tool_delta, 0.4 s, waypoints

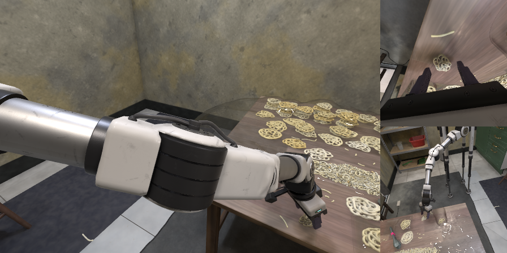R 343 527 398, 41 91 9, -21 0 98, 62. Camera 564, -1 48 87, 100 2 0

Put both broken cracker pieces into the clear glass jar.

R498500522500500500497
